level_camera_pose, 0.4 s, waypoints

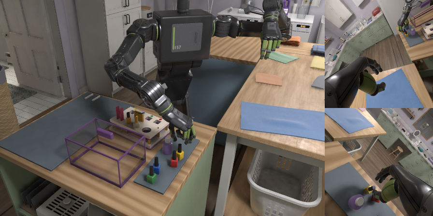R 75 597 799, 1 100 0, 98 -1 -21, 29, tips 15 25 124, 24 69 126, 6 68 126, -10 40 66, -22 39 60. L 448 374 1124, 0 100 -1, 17 1 99, 32, tips 15 -23 124, 24 -70 125, 7 -70 125, -10 -41 66, -21 -39 60. Base. Camera 698, 0 50 87, 100 -1 0
R519649450501600500598499479029t500500500i500500500m500500500r500500500l500500500 L612593531500600499517501599032t500500500i500500500m500500500r500500500l500500500 B500500500

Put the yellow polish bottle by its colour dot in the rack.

R518656450500600500598500480029t499501500i500499500 Li500501500m500501500
